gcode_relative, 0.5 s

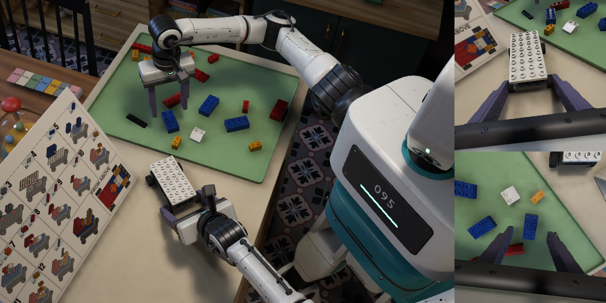R 278 -579 70, 0 0 -100, 98 -17 0, 72. L 372 -330 20, -1 -77 -64, -100 1 0, 89. Base. Camera 658 230 1110, -34 -48 -81, -85 52 5

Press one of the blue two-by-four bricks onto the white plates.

T1 G91 G1 X0.4 Y0.2 Z-11.6 A0.0 B0.0 C0.5 S47.8
T2 G91 G1 X0.0 Y0.0 Z0.0 A0.0 B0.0 C0.0 S79.7
